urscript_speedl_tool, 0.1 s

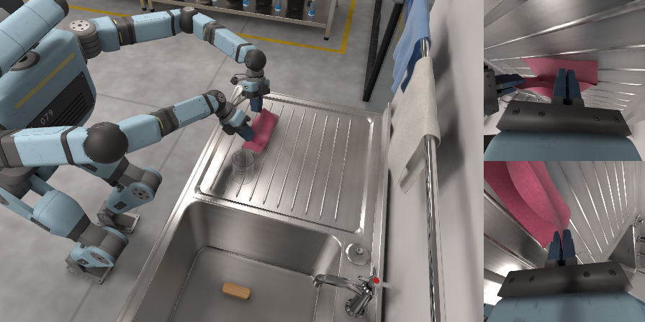R 28 876 857, 66 73 -16, 56 -62 -55, 2. L 58 878 1001, 4 89 -45, 75 27 60, 2. Camera 1831, 0 76 65, 100 0 0

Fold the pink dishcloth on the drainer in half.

speedl(in_tool([-0.009, -0.018, 0.008, 0.00, 0.00, 0.00]), a=5) # right
rq_move(254) # right
speedl(in_tool([0.011, 0.004, 0.016, -0.01, 0.01, 0.09]), a=5) # left
rq_move(255) # left
